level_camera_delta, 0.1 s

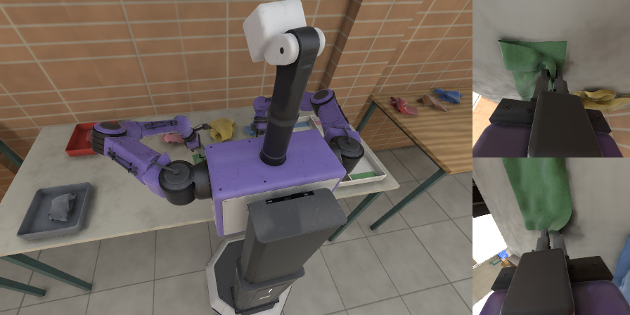R 149 842 807, 0 81 -59, -21 58 79, 11. L -141 841 752, 42 91 5, -17 2 99, 17. Base. Camera 1667, 2 76 65, 100 -3 0

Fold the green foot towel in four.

R499499500500500500511 L500500502500500500509 B500500500
